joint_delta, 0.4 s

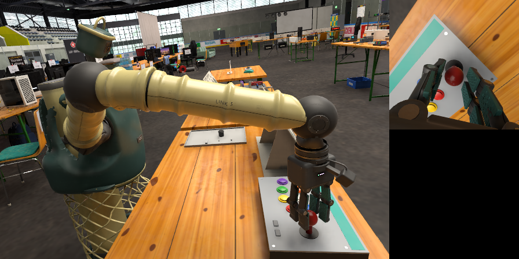R joints 132 42 23 67 -47 -75 -117, 858 -581 112, 0 0 -100, -88 -47 0, 42. Torso joints 455. Base. Camera 727 -1064 515, -21 92 -34, 98 17 -13

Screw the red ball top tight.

R489517537499469484297500 B500500500
